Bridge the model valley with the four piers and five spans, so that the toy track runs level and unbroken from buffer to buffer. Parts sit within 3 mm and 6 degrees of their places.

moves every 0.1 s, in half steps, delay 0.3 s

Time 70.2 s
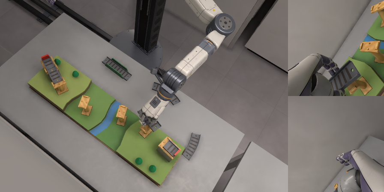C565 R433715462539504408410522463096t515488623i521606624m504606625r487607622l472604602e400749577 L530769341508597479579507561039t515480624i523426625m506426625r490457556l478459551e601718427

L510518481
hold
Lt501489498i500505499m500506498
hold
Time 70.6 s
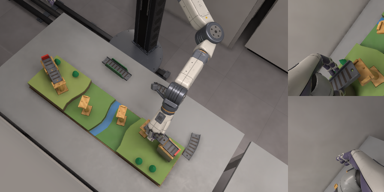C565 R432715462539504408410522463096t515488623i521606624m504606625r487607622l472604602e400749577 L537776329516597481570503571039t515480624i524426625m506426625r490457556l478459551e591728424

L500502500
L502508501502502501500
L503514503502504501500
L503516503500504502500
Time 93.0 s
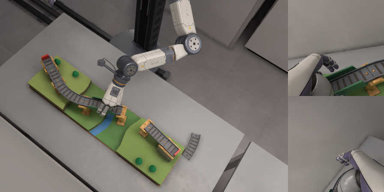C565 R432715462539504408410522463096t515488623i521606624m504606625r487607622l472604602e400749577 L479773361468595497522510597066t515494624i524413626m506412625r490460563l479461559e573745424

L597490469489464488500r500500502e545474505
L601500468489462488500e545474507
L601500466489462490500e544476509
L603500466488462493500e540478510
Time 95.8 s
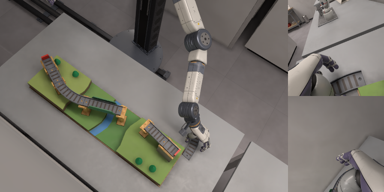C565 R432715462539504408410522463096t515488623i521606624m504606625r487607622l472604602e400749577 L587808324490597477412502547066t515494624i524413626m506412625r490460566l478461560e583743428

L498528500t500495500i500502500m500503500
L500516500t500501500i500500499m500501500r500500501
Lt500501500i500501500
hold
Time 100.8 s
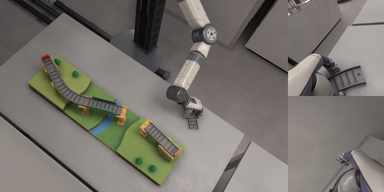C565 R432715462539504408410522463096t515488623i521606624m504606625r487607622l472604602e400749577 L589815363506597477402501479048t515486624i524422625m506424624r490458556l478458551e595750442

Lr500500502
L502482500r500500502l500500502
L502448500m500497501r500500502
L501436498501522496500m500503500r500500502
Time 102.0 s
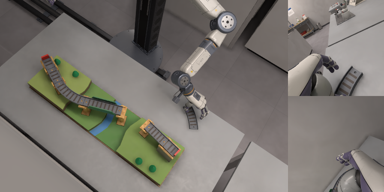C565 R433715462539504408410521462096t515488623i521606624m504606625r487607622l472604602e400749577 L590805363507597477416518551063t514492624i524415625m506414626r490460566l478461559e613730447

L504500501506610476500e529490557
L504498499503592481500e517470518
L503496497501560487500e507470496
L503496495500534494500
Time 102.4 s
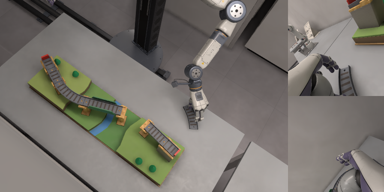C565 R432715462539504408410522463096t515488623i521606624m504606625r487607622l472604602e400749577 L589806364507597478479523595063t514492624i524415625m506414626r490460566l478461559e622724458

L501498498501524496500e499486490
L502500500501522496500e501492498
L502502501501522496500
L502500500501520496500
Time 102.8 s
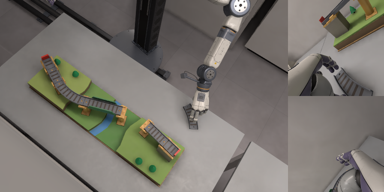C565 R432715462539504408410522463096t515488623i521606624m504606625r487607622l472604602e400749577 L589805363507597477528520594063t514492624i524415625m506414626r490460566l478461559e624718459

L500500498500522494500
L500500500502522493500
L502500500502522493500
L500500500500524494500
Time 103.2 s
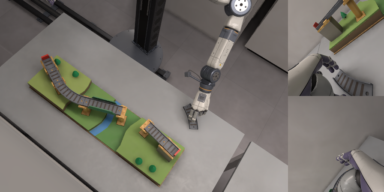C565 R433715462539504408410522463096t515488623i521606624m504606625r487607622l472604602e400749577 L589805364506597477542518589063t514492624i524415625m506414626r490460566l478461559e624717458

L502500500500526494500
L500500500502528493500
L498498500503530495500
L498498500502530493500
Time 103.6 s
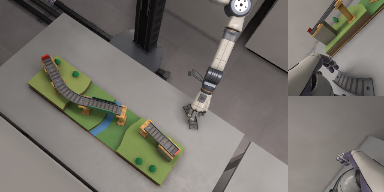C565 R432715462539504408410522463096t515488623i521606624m504606625r487607622l472604602e400749577 L590805363507597477556515581063t514492624i524415625m506414626r490460566l478461559e624716457

L500500500500528494500e486546510
L500502500502528493500
L498502500502534493500
L500500500505560486500
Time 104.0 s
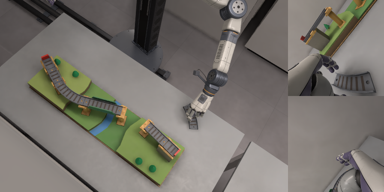C565 R433715462539504408410522463096t515488623i521606624m504606625r487607622l472604602e400749577 L590805363507597477572511569063t514492624i524415625m506414626r490460566l478461559e623726461

L500500500505582480500
L500494498505564486500
L500496498501528498500
L500508500499506504500
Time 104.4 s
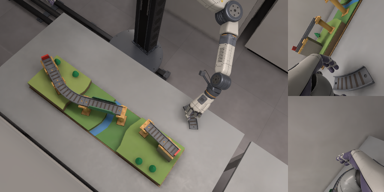C565 R433715462539504408410522463096t515488623i521606624m504606625r487607622l472604602e400749577 L590805364506597477592503539063t514492624i524415625m506414626r490460566l478461559e618732456

L500520502497500505500
L500518500497500503500
hold
hold
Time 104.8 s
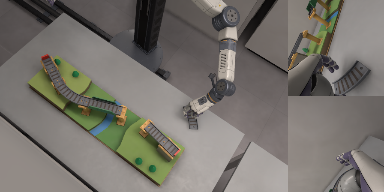C565 R432715462539504408410522463096t515488623i521606624m504606625r487607622l472604602e400749577 L589805363504597476598501519063t514492624i524415625m506414626r490460566l478461559e616733453

hold
hold
hold
L500518498t501499500
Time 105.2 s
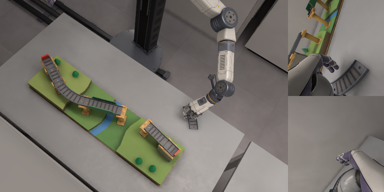C565 R432715462539504408410522463096t515488623i521606624m504606625r487607622l472604602e400749577 L589808363503597475598502519063t514492624i524415625m506414626r490460566l478461559e615735453

L500534498t501494500i500503500m500503499r500500499
L500538500500498502500t500499500i500500499m500501500r500500501
L500530500t500493500i500504500m500504500r500500499
L498516500500500500500t500501500i500501500m500501500r500500501
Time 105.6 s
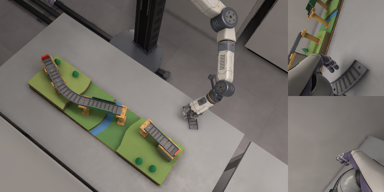C565 R432715462539504408410522463096t515488623i521606624m504606625r487607622l472604602e400749577 L589809363503597475598502519063t515492624i524415625m506414626r490460566l478461559e614736453

hold
Li500499500m500499500
hold
hold
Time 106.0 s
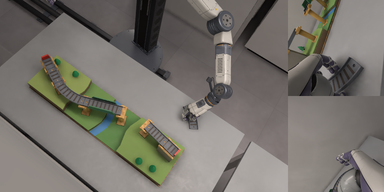C565 R432715462539504408410522463096t515488623i521606624m504606625r487607622l472604602e400749577 L589814363502597475598503520055t515488624i524418625m506418625r490460565l478461559e612739452

Lt500488500i500512500m500512500
hold
Lt500492500i500508500m500508500
L502504500t500494499m500502499r500500499
Lt501488498i500504499m500504498r500500497l501500497
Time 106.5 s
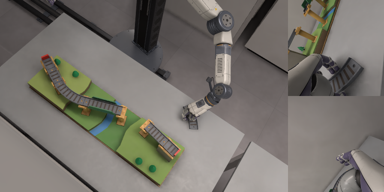C565 R432715462539503408410522463096t515488623i521606624m504606625r487607622l472604602e400749577 L589814363502597475598503520042t515482624i523425626m506425626r490460566l478461559e612739452

Lt501483497i499507499m500507498
L496494499498498499500m500508498r500500497e509490504
L487474497494494500500t501484497i499510499m500510498r500500497l501500498e522480515
L466452494485488500500t501486498i500508499m500509498r500500497l500500498
L444440492478482502500t500489498i500507499m500507498r500500497l500500498
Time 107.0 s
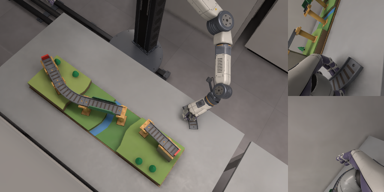C565 R432715462539504408410522463096t515488623i521606624m504606625r487607622l472604602e400749577 L589814363502597475598503520039t515480624i523425625m506425625r490460563l479461557e612739452

L426434492472478503500t500488498i500506499r500500497l500500498
L419436490470476504500l500499498
L417438488472476505500r500499498l500499498e518474512
L421442489477478508500e506484500
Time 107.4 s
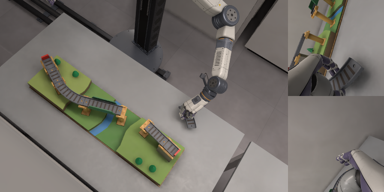C565 R433715462539504408410521463096t515488623i521606624m504606625r487607622l472604602e400749577 L581805361505593465596506529039t515481625i524426626m506426625r490460560l479461554e617735457

L421444491482478509500r500499498l500499498e492526508
L417440488486478510500e470570512
L414434485490474509500r499499499l500499499e448598505
L410430480496472509500t501487498e435586481
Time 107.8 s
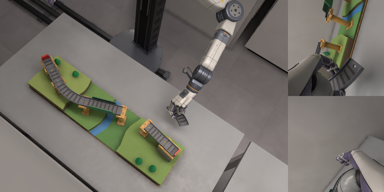C565 R433715462539503408410521463096t515488623i521606624m504606625r487607622l472604602e400749577 L563791359509585449589516543039t515481625i524426626m506426625r491460558l479459552e620732460

L410432480504472509500e431562458
L410430480511472510500r500498499
L411434482517472508500
L413448481522472507500
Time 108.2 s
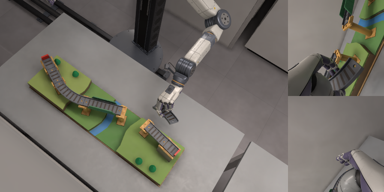C565 R433715462539504408410522463096t515488623i521606624m504606625r487607622l472604602e400749577 L547779356513584447580523556039t515481625i524426626m506426625r490459557l478459551e612746460

L418470480526472506500t501485497
L422500479528472505500t501484496i499507498m500508498
L427526481528474503500t501485497m500507498
L439544487523480502500t501488498i499506499m500506499
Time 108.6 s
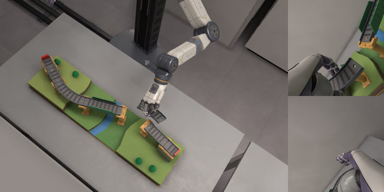C565 R433715462539504408410522463096t515488623i521606624m504606625r487607622l472604602e400749577 L529768352517591462566519573039t515481625i524426626m506426625r490457556l478458551e598750445

L454544489519486501500t501486497m499507498
L476528494510492499500t501488498m499506499
L489510499t501486497m500507498
Lt501488498m500506498
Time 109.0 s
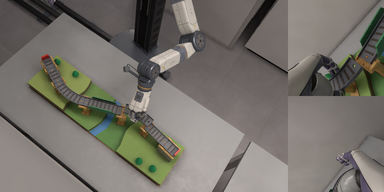C565 R432715462539504408410522463096t515488623i521606624m504606625r487607622l472604602e400749577 L516774350520596482552505585039t515480624i524426625m507426625r490457556l478458551e580751432

hold
L500500500
L502504500
L502510501499502502500
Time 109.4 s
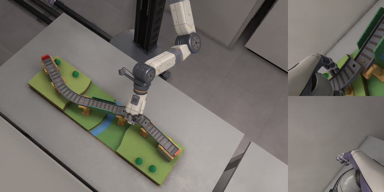C565 R433715462539504408410521463096t515488623i521606624m504606625r487607622l472604602e400749577 L514776349521597486550502587039t515480624i524426625m506426625r490457556l478458551e575752431

L503514503
L503514503
L500514500
L500516500
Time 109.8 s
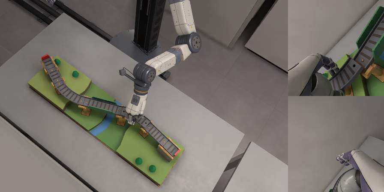C565 R432715462539504408410522463096t515488623i521606624m504606625r487607622l472604602e400749577 L514777349520597485551503586039t515480624i524426625m506426625r490457556l478458551e575753431

L500514500
hold
L500502500
Lm500506499
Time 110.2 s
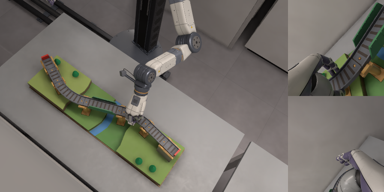C565 R432715462539504408410522463096t515488623i521606624m504606625r487607622l472604602e400749577 L514781350519597485551504586039t515480624i524426625m506426625r490457556l478458551e576754433

Lt500488498
Lt500491498i500504499m500505499
Lt500497500i500502500m500502500
Lt500501500i500499500m500499500
Lt500503500i500497500m500497500
Lt500505500i500495500m500495500
Lt500515500i500486500m500485500r500500503l500500503
Lt500512500i500488500m500488500r500501504l500501503
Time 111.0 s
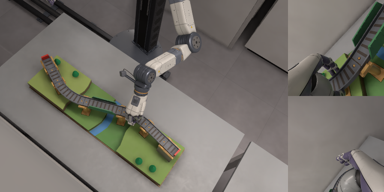C565 R432715462539504408410522463096t515488623i521606624m504606625r487607622l472604602e400749577 L514781350519597485551504586042t515482624i524425625m506425625r490457556l478458551e576754433

Lr500502507l501502506
Lr500501504
Lr500499503l500500503
L500496502r500500502l500500502
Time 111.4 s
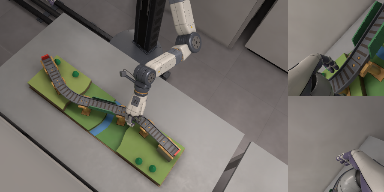C565 R432715462539504408410522463096t515488623i521606624m504606625r487607622l472604602e400749577 L514781350519597485551503586065t515493625i524413626m506413626r490458558l478459553e576754433

L500480508499502502500r500500502l500500502
L503460520497502505500
L505446552491502515500r500501501
L507444583487502522500r500501501
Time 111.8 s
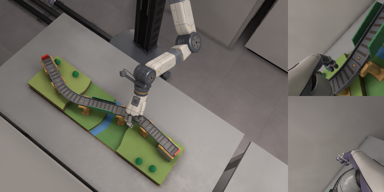C565 R432715462539504408410522463096t515488623i521606624m504606625r487607622l472604602e400749577 L514781350519597485551504586070t515496624i524411625m506411625r490458563l478460558e576754433

L508448603488504524500
L509452607490504519500
L507458608495502514500r500500501l500501501
L504460606498500509500
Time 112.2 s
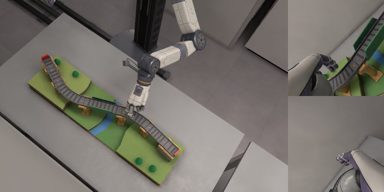C565 R432715462539504408410522463096t515488623i521606624m504606625r487607622l472604602e400749577 L515771359510597479551513585070t515496624i524411625m506411625r490459565l478460559e584755438

L502464590
L501472570
L502484541504500499500
hold
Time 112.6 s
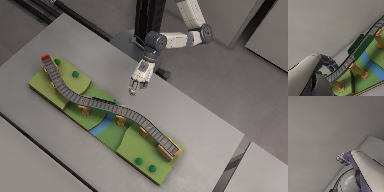C565 R432715462539504408410522462096t515488623i521606624m504606625r487607622l472604602e400749577 L516761383499596473551524583070t515496624i524411625m506411625r490460566l478461560e594759452

hold
hold
L500500500500500500500
hold
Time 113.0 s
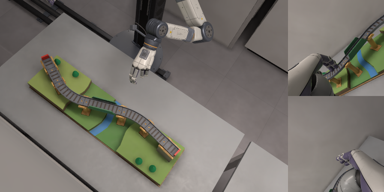C565 R432715462539504408410522463096t515488623i521606624m504606625r487607622l472604602e400749577 L516758390499597475551522583070t515496624i524411625m506411625r490460566l478461560e594759452

hold
hold
hold
hold
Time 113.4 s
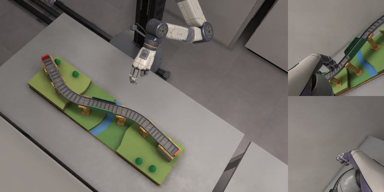C565 R433715462539504408410522463096t515488623i521606624m504606625r487607622l472604602e400749577 L516758390499597475551522583070t515496624i524411625m506411625r490460566l478461560e594759452

hold
hold
hold
hold
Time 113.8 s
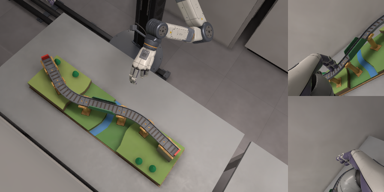C565 R432715462539504408410522463096t515488623i521606624m504606625r487607622l472604602e400749577 L516758390499597475551522583070t515496624i524411625m506411625r490460566l478461560e594759452

done
